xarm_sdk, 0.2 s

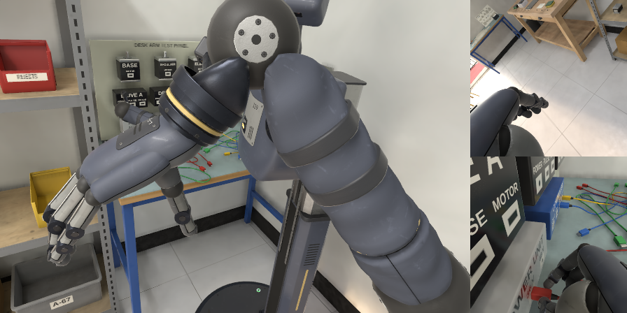R 422 -671 76, 14 -59 -80, -97 -23 0, 3, tips 13 38 122, 15 66 126, 7 45 62, -10 44 55, -22 42 51. L 390 470 441, 0 0 -100, -100 0 0, 96, tips 15 12 123, 21 -106 124, 4 -106 125, -13 -107 122, -28 -104 102. Base. Camera 360 731 666, -24 -86 -46, -97 22 9
right.set_servo_cartesian([422.2, -670.9, 75.5, 179.9, -37.2, -76.9])
right.set_gripper_position(23)
right.move_thumb(13.3, 37.9, 122.1)
right.move_index(14.7, 65.7, 126.3)
right.move_middle(6.7, 45.3, 62.4)
right.move_ring(-10.1, 43.5, 55.3)
right.move_little(-21.8, 42.2, 50.5)
left.set_servo_cartesian([389.7, 469.8, 441.4, 179.9, 0.0, -90.0])
left.set_gripper_position(850)
left.move_thumb(15.0, 12.0, 123.1)
left.move_index(21.1, -105.6, 124.2)
left.move_middle(4.0, -106.2, 125.3)
left.move_ring(-12.6, -106.9, 121.5)
left.move_little(-28.1, -104.4, 102.2)
base.move(0.0, 0.0, 0.0)

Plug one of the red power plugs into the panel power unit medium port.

right.set_servo_cartesian([410.0, -642.2, 93.4, 179.9, -37.2, -70.8])
right.set_gripper_position(95)
right.move_thumb(14.3, 27.9, 123.1)
right.move_index(14.7, 70.7, 125.3)
right.move_middle(6.7, 44.3, 67.4)
right.move_ring(-10.1, 41.5, 59.3)
right.move_little(-21.8, 40.2, 54.5)
left.set_servo_cartesian([388.9, 470.3, 441.5, 180.0, 0.0, -90.0])
base.move(-0.1, 0.0, 0.0)
